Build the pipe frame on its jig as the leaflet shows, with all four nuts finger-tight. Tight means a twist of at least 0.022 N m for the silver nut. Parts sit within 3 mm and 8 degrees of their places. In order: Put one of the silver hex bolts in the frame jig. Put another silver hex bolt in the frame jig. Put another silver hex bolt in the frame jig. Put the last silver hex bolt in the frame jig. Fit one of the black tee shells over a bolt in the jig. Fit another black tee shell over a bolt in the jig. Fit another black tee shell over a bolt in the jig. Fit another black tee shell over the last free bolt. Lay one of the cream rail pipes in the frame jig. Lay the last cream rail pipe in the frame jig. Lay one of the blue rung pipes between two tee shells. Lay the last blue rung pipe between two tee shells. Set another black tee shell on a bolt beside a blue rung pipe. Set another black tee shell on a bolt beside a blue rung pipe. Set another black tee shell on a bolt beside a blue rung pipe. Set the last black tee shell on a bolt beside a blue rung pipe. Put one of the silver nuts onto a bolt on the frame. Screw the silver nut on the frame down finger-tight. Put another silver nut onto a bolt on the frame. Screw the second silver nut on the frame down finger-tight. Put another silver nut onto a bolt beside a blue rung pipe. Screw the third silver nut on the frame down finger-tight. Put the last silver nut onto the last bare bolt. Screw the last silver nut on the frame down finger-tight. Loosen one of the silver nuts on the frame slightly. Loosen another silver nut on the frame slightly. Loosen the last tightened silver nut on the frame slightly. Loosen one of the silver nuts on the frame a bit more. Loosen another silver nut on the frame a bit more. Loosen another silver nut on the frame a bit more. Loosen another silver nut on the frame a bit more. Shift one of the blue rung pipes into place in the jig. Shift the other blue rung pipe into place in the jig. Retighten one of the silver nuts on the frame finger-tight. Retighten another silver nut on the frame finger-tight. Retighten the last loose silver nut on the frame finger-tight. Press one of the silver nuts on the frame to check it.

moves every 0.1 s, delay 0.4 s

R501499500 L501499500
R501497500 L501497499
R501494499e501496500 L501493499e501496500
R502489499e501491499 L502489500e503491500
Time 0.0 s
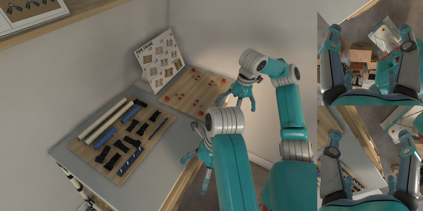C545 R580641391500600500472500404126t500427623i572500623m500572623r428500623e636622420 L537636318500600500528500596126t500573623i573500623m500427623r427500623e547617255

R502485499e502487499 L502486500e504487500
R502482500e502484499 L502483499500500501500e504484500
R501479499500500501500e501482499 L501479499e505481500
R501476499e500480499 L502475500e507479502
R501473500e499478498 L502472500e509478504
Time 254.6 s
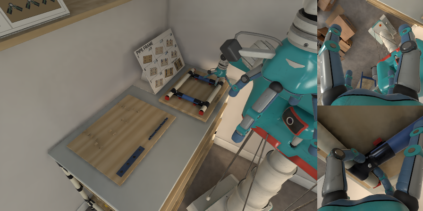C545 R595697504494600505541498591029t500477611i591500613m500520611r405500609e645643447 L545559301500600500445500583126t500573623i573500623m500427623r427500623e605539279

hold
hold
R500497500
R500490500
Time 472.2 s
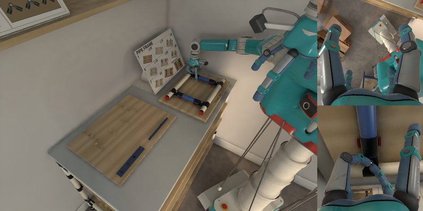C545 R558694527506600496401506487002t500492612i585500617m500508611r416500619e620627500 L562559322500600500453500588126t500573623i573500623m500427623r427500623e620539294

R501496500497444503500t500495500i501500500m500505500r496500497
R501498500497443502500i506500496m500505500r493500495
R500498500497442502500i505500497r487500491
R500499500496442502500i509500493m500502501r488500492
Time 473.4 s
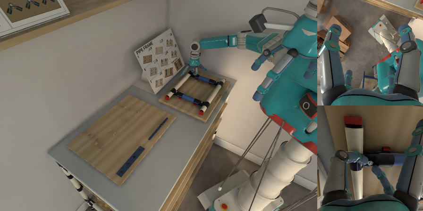C545 R558694527506600496532495405015t500485611i595500610m500514611r407500612e619620503 L562559322500600500453500588126t500573623i573500623m500427623r427500623e620539294

R501499500502535498500
R500499500503541498500m500501501
R500498500503538499500
R500498500501522500500
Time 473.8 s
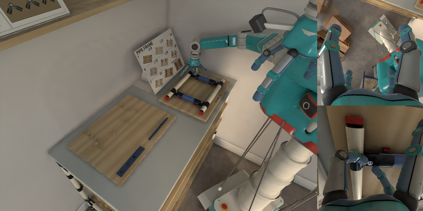C545 R558694527506600496526495404015t500485611i595500610m500514610r404500609e619620503 L562559322500600500453500588126t500573623i573500623m500427623r427500623e620539294

R500498500500507500500
hold
hold
R501500501t500505500m500495500
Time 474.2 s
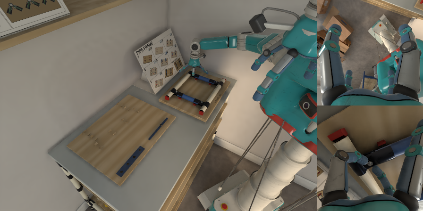C545 R558694527506600497471498404016t500485611i595500610m500515611r404500608e620622502 L562559322500600500453500588126t500573623i573500623m500427623r427500623e620539294

R501501501
R501501500500501500500t500505500m500494499
R500499500500502500500t500505500m500494499
R500498500500502500500t500505500m500499500
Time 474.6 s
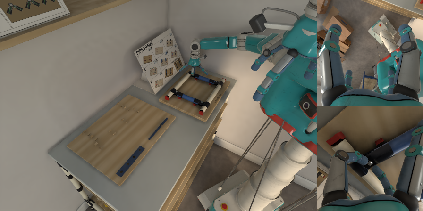C545 R558695527506600496469498405015t500486611i595500610m500514612r404500608e620622502 L562559322500600500453500588126t500573623i573500623m500427623r427500623e620539294

R500499500500505500500t500502498i501500499m500496497r501500501
R501500500501517499500t500502497i500500499m500494495r503500503
R501499500502529498500i499500501m500493495r504500503
R500499500502534499500t500504498m500493496r505500504
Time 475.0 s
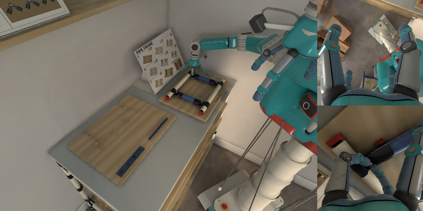C545 R558695527506600496467498406005t500491612i595500610m500510612r404500608e619622502 L562559322500600500453500588126t500573623i573500623m500427623r427500623e620539294

R500499500502532499500m500493496
R501499500501520499500t500505497i499500500m500492495r504500503
hold
R500499501500501500500t500506496i498500501m500490494r504500503
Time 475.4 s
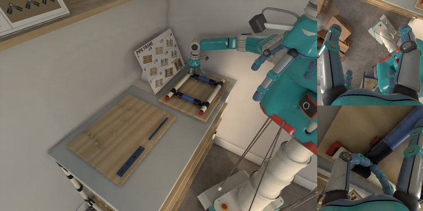C545 R558695527506600496435501424005t500491611i592500612m500510611r408500612e620624501 L562559322500600500453500588126t500573623i573500623m500427623r427500623e620539294

Rt500506495i495500504m500489493r504500502
Rt500505496i497500502m500491494r502500502
Rt500502499i499500500m500497498r499500499
R501498500t500499500i502500498m500501500r498500498
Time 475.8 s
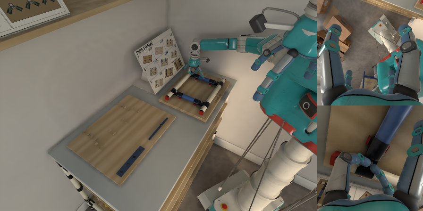C545 R558695527506600496422502437005t500491611i591500613m500510611r411500614e620624501 L562559322500600500453500588126t500573623i573500623m500427623r427500623e620539294

Rt500498500i503500498m500503500
R500497500t500496500m500504500
Rt500495500m500504500r498500499
Ri503500498r497500498
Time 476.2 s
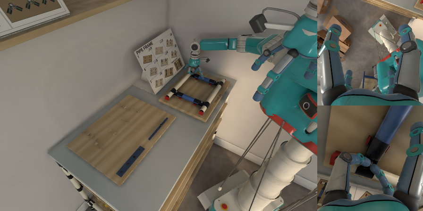C545 R558695527506600496422502437005t500491611i589500614m500510611r413500615e620624501 L562559322500600500453500588126t500573623i573500623m500427623r427500623e620539294

Ri504500497r496500497
Ri504500497r495500496
R500499500500497500500
R500499501499478501500i502500499r497500498
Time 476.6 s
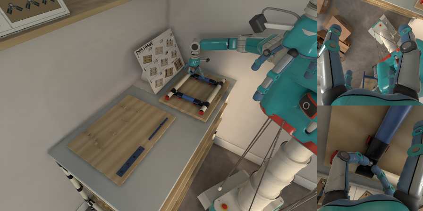C545 R558694527506600496422502437014t500486611i592500612m500514611r410500613e620624501 L562559322500600500453500588126t500573623i573500623m500427623r427500623e620539294

R500498501497457502500r498500498
R501498500497449502500r498500499
R501499500497447502500i501500499
R500498500497447502500i502500498
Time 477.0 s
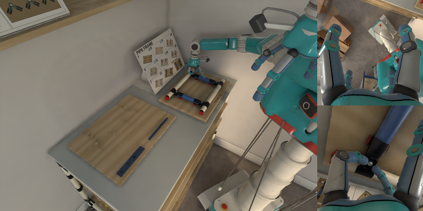C545 R558695527506600497432501427015t500486611i596500609m500514611r406500610e620624501 L562559322500600500453500588126t500573623i573500623m500427623r427500623e620539294

R500498500497450502500
R501499500498469501500
hold
R501499500500499500500
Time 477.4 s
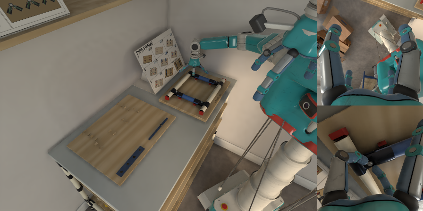C545 R558694527506600496505496400015t500486611i595500610m500514611r403500608e619620502 L562559322500600500453500588126t500573623i573500623m500427623r427500623e620539294

hold
Rt500504500i501500499m500497501
R501500500t500505500m500496501
R500501500t500505500m500496501
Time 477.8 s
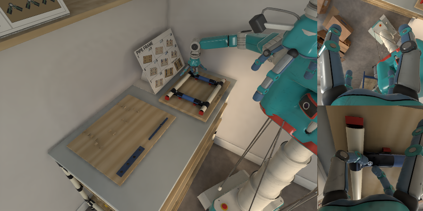C545 R558694527506600496532495405015t500486611i595500610m500514611r404500608e619620503 L562559322500600500453500588126t500573623i573500623m500427623r427500623e620539294

R500501501500502500500t500505500i502500498m500496501
R500500501500504500500t500501500m500496501
R501500501500504500500t500499500m500496501
R501500500501507500500t500503498m500497498
R501500500502521499500t500511492i500500499m500489490r502500502
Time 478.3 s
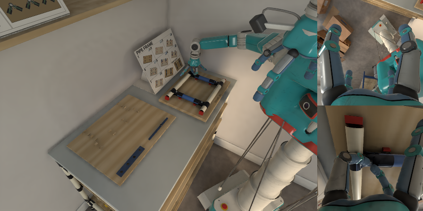C545 R558695527506600496531495405004t500491611i594500610m500509610r404500608e619620503 L562559322500600500453500588126t500573623i573500623m500427623r427500623e620539294

R500500501502536499500t500517486i497500502m500482482r505500504
R500500500502542499500t500517484i495500504m500478478r506500505
R500500499502543498500i496500503r505500504
R500500499502544498500i497500502r505500504
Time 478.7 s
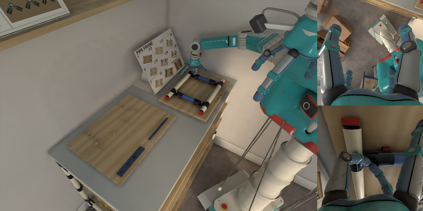C545 R558695527506600497514496401003t500491611i594500611m500507611r404500609e619620502 L562559322500600500453500588126t500573623i573500623m500427623r427500623e620539294

R500500500502544498500i498500501r505500504
R500500500502543499500r506500504
R500500500503544499500
R500500500503544498500
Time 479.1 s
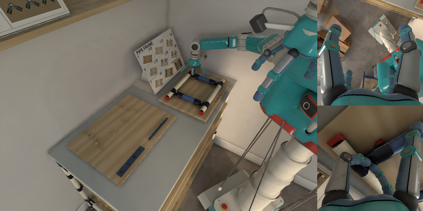C545 R558695527506600496452500412002t500492612i586500617m500508610r410500614e619623502 L562559322500600500453500588126t500573623i573500623m500427623r427500623e620539294

R500500500502541498500t500517484i503500498r504500502
R500500500501525499500
R498499500500509500500t500514488m500482484r504500502
Rr504500502
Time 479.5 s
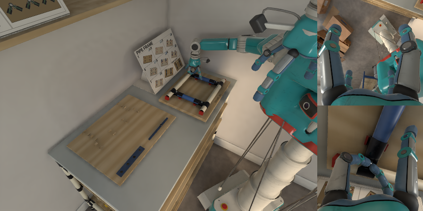C545 R558695527506600497409504460002t500492612i581500620m500508610r416500618e620625500 L562559322500600500453500588126t500573623i573500623m500427623r427500623e620539294

Rr504500502
Ri504500498m500483483
R499498500t500509492i507500495m500489489r497500498
R499497500500496501500t500499498i510500492m500501498r489500493
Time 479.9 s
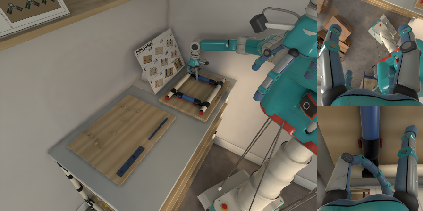C545 R559695527506600496402505481000t500495609i582500620m500503608r421500620e620627500 L562559322500600500453500588126t500573623i573500623m500427623r427500623e620539294

R499496500499477501500t500492501i508500494m500511503r485500490
R499495500498456502500t500492502i508500493m500511504r488500492
R500496500497446502500i506500495m500510504r492500494
R501498500497444502500t500497501r495500496
R501498501497444502500r496500497
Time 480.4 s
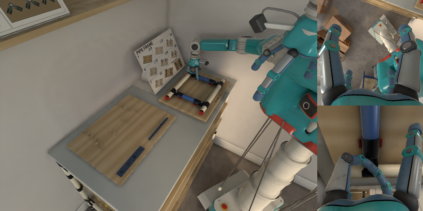C545 R558695527506600496403504474000t500493609i589500615m500503607r416500617e620626500 L562559322500600500453500588126t500573623i573500623m500427623r427500623e620539294

R501499500496444502500
R500500500496444502500
R500501500497448502500
R501500500498468502500
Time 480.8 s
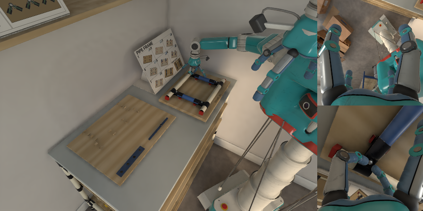C545 R558694527506600497452500412014t500486611i595500609m500514611r406500610e620622502 L562559322500600500453500588126t500573623i573500623m500427623r427500623e620539294

R501499501499489501500
R501499501500498500500
R500499500
R500499500501505500500
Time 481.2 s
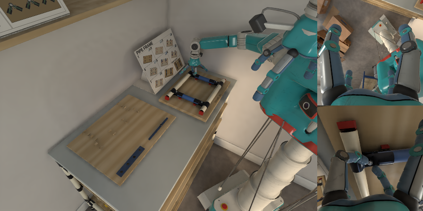C545 R558694527506600496528495404015t500486611i596500609m500514611r404500608e619620503 L562559322500600500453500588126t500573623i573500623m500427623r427500623e620539294

R500499500502525499500m500500501
R500499500502542498500
R500499500501531499500
R501498500501511500500
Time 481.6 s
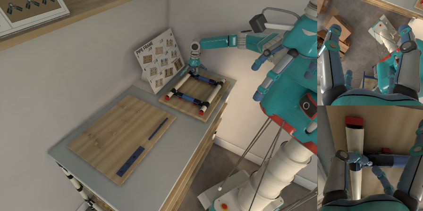C545 R558694527506600496531495405015t500486611i596500609m500514611r404500608e619620503 L562559322500600500453500588126t500573623i573500623m500427623r427500623e620539294

R501498500
R500499500500500500500
R500499500
Rt500504500m500495500
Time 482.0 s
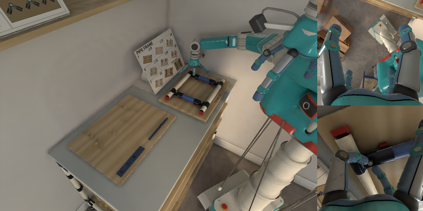C545 R558694527506600496489497401015t500486611i596500609m500514611r404500608e620621502 L562559322500600500453500588126t500573623i573500623m500427623r427500623e620539294

R500499500t500505500
R500500500t500505500m500494500
R500500500500501500500t500505500m500494499
R500499500500502500500t500505500m500496499
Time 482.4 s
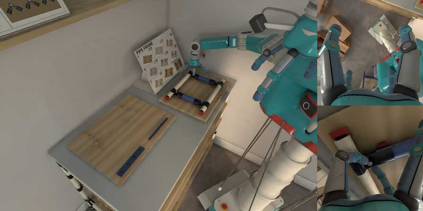C545 R558695527506600496488497401015t500486611i596500609m500514612r404500608e619621502 L562559322500600500453500588126t500573623i573500623m500427623r427500623e620539294

R500500501500502500500t500502498m500495497
R500500500500505500500t500503496i498500502m500493495r502500502
R500500500501517499500i496500503r503500502
R500500501502529499500i496500504r503500502
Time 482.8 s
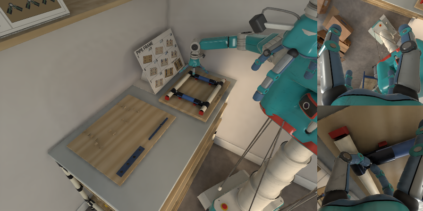C545 R558695527506600496487497401005t500491612i596500609m500509612r404500608e619621502 L562559322500600500453500588126t500573623i573500623m500427623r427500623e620539294

R500500501502535499500t500504497i495500504m500493495r502500502
R500500501502533499500t500505496i496500503m500492494r505500504
R501500501501520499500
Rt500507495i497500502m500490493r504500503
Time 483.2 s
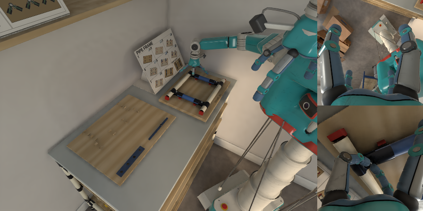C545 R558695527506600496469498405005t500491611i593500611m500509612r406500611e619622502 L562559322500600500453500588126t500573623i573500623m500427623r427500623e620539294

R501499500i497500502r503500502
Rt500508495i496500503m500488492r503500502
Rt500506496i498500502m500491494
Rt500502499i501500500m500497498r499500500
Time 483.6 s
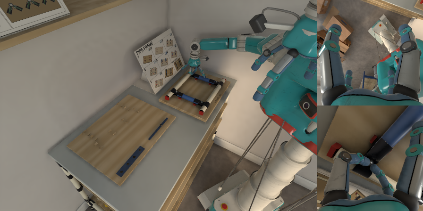C545 R558695527506600496437501423006t500490611i589500614m500510612r411500614e619624501 L562559322500600500453500588126t500573623i573500623m500427623r427500623e620539294

R501498500t500499500i502500498m500501500r498500499
Rt500497500m500502500
Rt500496500i500500499m500504500
R500498500t500496500i499500500m500504500r499500499
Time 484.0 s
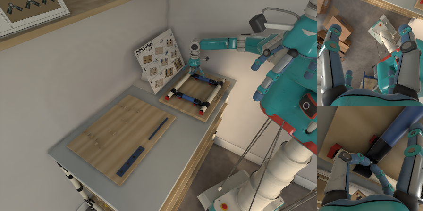C545 R558695527506600496437501423006t500490611i587500616m500510612r413500616e619624501 L562559322500600500453500588126t500573623i573500623m500427623r427500623e620539294

Ri507500495r497500497
Ri509500493r496500496
R500498500i510500492r495500496
R500498500500498500500i505500496r495500496
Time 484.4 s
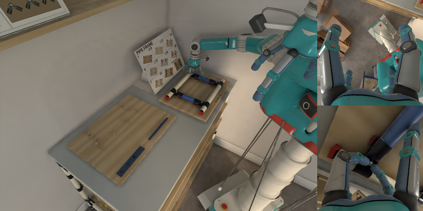C545 R558695527506600496437501423012t500487611i585500618m500512612r411500615e619623501 L562559322500600500453500588126t500573623i573500623m500427623r427500623e620539294

R500498500499486500500
R501498500498473501500
R501498500498468502500i503500497r499500499
R500498500498469502500i503500497
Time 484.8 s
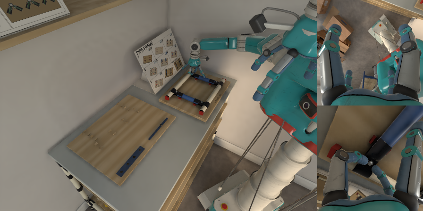C545 R558695527506600496437501422015t500485611i590500614m500514612r407500611e619623501 L562559322500600500453500588126t500573623i573500623m500427623r427500623e620539294

R500498500499481501500
R500499500500494500500
hold
hold
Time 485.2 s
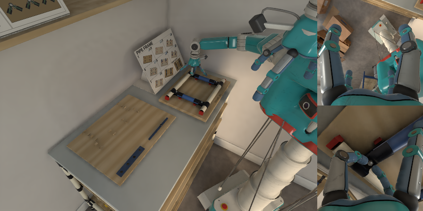C545 R558694527506600496471498404015t500485611i591500613m500514612r404500609e619622502 L562559322500600500453500588126t500573623i573500623m500427623r427500623e620539294

R501499500500500500500t500504500i506500495m500495500
R500500500t500505500m500494500
R500500500500501500500t500505500i506500495
R500499500500502500500t500505500m500494499
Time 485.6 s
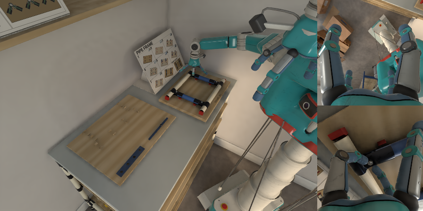C545 R558694527506600496482497402015t500485611i590500614m500514612r404500609e619621502 L562559322500600500453500588126t500573623i573500623m500427623r427500623e620539294

R501498500500502500500t500502500m500498499
R501499500500505500500t500504497i499500500m500493495r501500501
R500500500501517499500i498500502r503500503
R500499500502529499500t500505496i498500502m500492495r504500504
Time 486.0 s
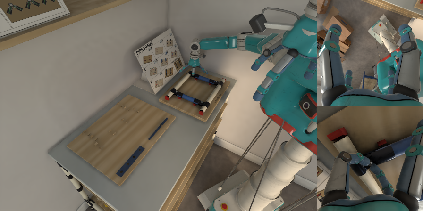C545 R558695527506600496481497402006t500490612i596500609m500509612r404500609e619622502 L562559322500600500453500588126t500573623i573500623m500427623r427500623e620539294

R500499500502535499500i495500504
R501499500502533499500t500506496i497500502m500491494
R501499500501520499500t500507495i498500502m500490493
Rt500508494i496500503m500489492r501500501
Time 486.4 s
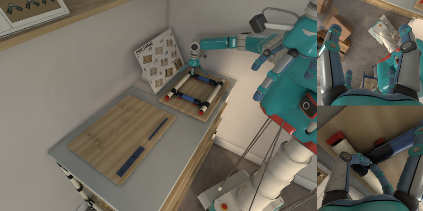C545 R558695527506600496458499409005t500490612i595500610m500509612r406500611e619622502 L562559322500600500453500588126t500573623i573500623m500427623r427500623e620539294

hold
Rt500509493i497500502m500487491r502500501
Rt500507495m500490493r501500501
Rt500502498i501500499m500496498r499500500
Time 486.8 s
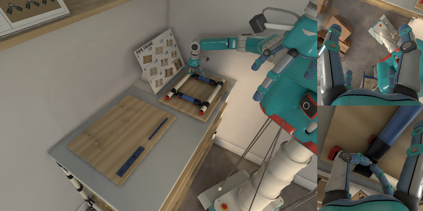C545 R558695527506600496432501427006t500490612i591500613m500509612r408500613e620624501 L562559322500600500453500588126t500573623i573500623m500427623r427500623e620539294

R500498500t500499500i502500499m500501500
Rt500498500m500502500
Rt500496500m500504500
Rt500496500i502500499m500506500r497500498
Ri504500497m500504499r496500497
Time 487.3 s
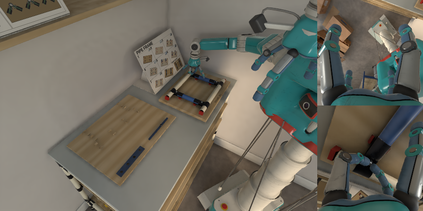C545 R558695527506600496432501427006t500490612i589500614m500509612r409500613e620624501 L562559322500600500453500588126t500573623i573500623m500427623r427500623e620539294

Rt500499499
Rr496500496
R500498500500497500500i503500497
R500498500499481501500i503500497r497500497
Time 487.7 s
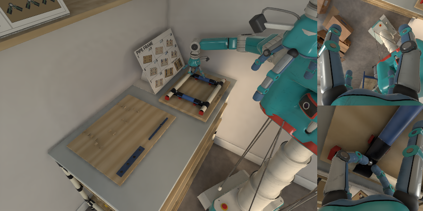C545 R558694527506600496432501427015t500486612i591500613m500514612r408500612e619624501 L562559322500600500453500588126t500573623i573500623m500427623r427500623e620539294

R501498500498466501500i503500497
R501498501498475501500
R500498501499491501500
hold
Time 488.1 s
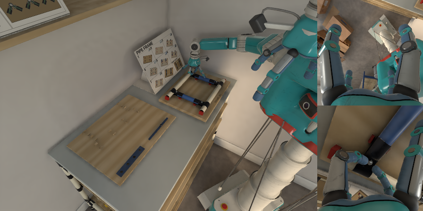C545 R558694527506600496441500419016t500485611i593500612m500515611r407500612e619623501 L562559322500600500453500588126t500573623i573500623m500427623r427500623e620539294

hold
R501500500t500504500m500496500
Rt500505500m500495500
R501500500500501500500t500505500m500495500
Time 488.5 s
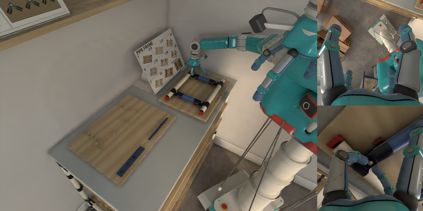C545 R558694527506600496462498408016t500485611i593500612m500515611r407500611e619622502 L562559322500600500453500588126t500573623i573500623m500427623r427500623e620539294

R500499500500502500500t500505500m500495500
R500499500500503500500t500505500m500495500
R500498500501505500500t500500499m500499500
R500499500501517499500t500503496i503500498m500494495r498500498
